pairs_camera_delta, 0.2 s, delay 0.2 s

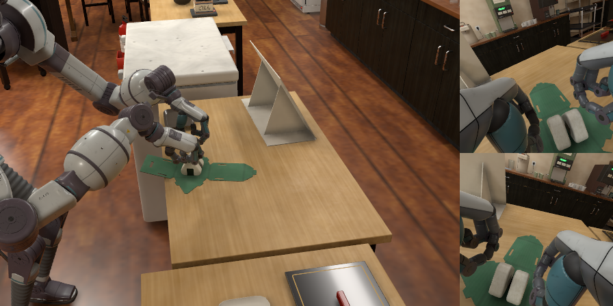R -137 34 1582, 10 67 73, 99 2 -15, 0, tips 24 49 133, 28 65 135, 9 55 81. L -123 -27 1679, 2 97 25, -99 -1 13, 0, tips 24 -49 133, 28 -64 135, 9 -55 81. Base. Camera 1674, -3 -85 -52

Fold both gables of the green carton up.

R: position x=+0 y=+4 z=-4 rotation rx=+0.1 ry=+0.0 rz=+0.0 grip=+1 thumb thumb_x=+0 thumb_y=-4 thumb_z=+0 index index_x=-1 index_y=+4 index_z=+0 middle middle_x=+0 middle_y=-1 middle_z=+3 | L: position x=+1 y=-1 z=+6 thumb thumb_x=+0 thumb_y=+3 thumb_z=+0 index index_x=-1 index_y=-4 index_z=+0 middle middle_x=+0 middle_y=+0 middle_z=+2 | base forward=+0 left=+0 turn_left=+0.0
